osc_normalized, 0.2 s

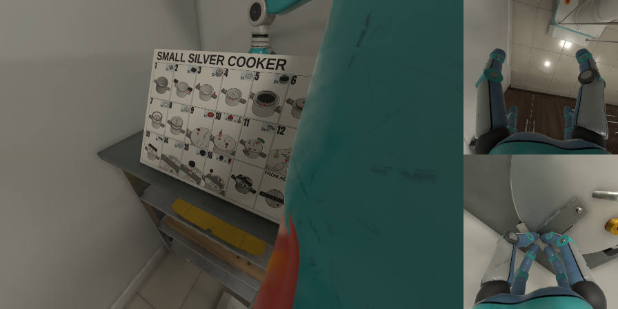R 361 -679 132, 0 0 -100, 100 9 0, 18, tips 0 -15 122, 9 0 123, 0 16 122, -10 0 123. L 301 298 154, 0 0 -100, -50 -87 0, 126, tips 0 73 123, 73 0 123, 0 -73 123, -73 0 123. Base. Head -60 38. Camera 119 -75 295, 39 -68 -62, -87 -50 0

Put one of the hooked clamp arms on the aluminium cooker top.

[-0.002, 0.010, -0.003, 0.000, 0.000, 0.000, 1.00, 0.000, 0.000, 0.000, 0.000, 0.000, 0.000, 0.000, 0.006, 0.000, 0.000, 0.000, 0.000, 0.000, 0.000, 0.000, 0.000, 0.000, 0.000, -1.00, 0.000, 0.000, 0.000, 0.000, 0.000, 0.000, 0.000, 0.000, 0.000, 0.000, 0.000, 0.000, 0.000, 0.000, 0.000, 0.000, 0.000]
